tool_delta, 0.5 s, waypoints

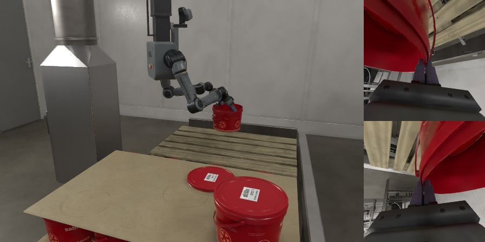R 429 581 2208, 60 77 19, -30 0 95, 8. L 358 580 2447, 61 77 18, -30 1 96, 8. Base. Camera 1412, 0 29 96, 100 0 0

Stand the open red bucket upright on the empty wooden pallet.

R566539620500500500493 L567540618500500501493
